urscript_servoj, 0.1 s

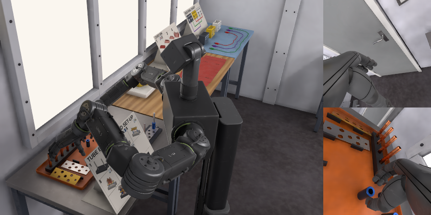R joints 62 70 -102 76 128 -19 -54, 492 -433 909, 0 0 -100, 88 47 0, 32, tips 13 17 104, 20 62 105, 5 62 105, -8 34 55, -17 33 50. L joints 118 52 -96 120 78 -81 68, 493 165 1297, 0 0 -100, -100 0 0, 81, tips 13 10 103, 18 -89 104, 3 -90 105, -11 -90 102, -24 -88 86. Torso joints 880. Base. Camera 320 1102 2071, -13 -84 -53, -99 12 4
servoj([1.0773, 1.2206, -1.7749, 1.3273, 2.2395, -0.3400, -0.9427]) # right
rq_move(152) # right
set_thumb([0.013, 0.017, 0.104]) # right
set_index([0.020, 0.062, 0.105]) # right
set_middle([0.005, 0.062, 0.105]) # right
set_ring([-0.008, 0.034, 0.055]) # right
set_little([-0.017, 0.033, 0.050]) # right
servoj([2.0576, 0.9121, -1.6774, 2.0859, 1.3695, -1.4180, 1.1945]) # left
rq_move(0) # left
set_thumb([0.013, 0.010, 0.103]) # left
set_index([0.018, -0.089, 0.104]) # left
set_middle([0.003, -0.090, 0.105]) # left
set_ring([-0.011, -0.090, 0.102]) # left
set_little([-0.024, -0.088, 0.086]) # left
set_torso([0.880])
set_base([0.000, 0.000, 0.0000])

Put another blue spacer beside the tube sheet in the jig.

servoj([1.0097, 1.1907, -1.7261, 1.2787, 2.2921, -0.3343, -1.0143]) # right
rq_move(159) # right
set_thumb([0.013, 0.020, 0.104]) # right
set_index([0.020, 0.061, 0.105]) # right
set_middle([0.005, 0.060, 0.105]) # right
set_ring([-0.009, 0.034, 0.055]) # right
set_base([0.000, 0.000, 0.0001])
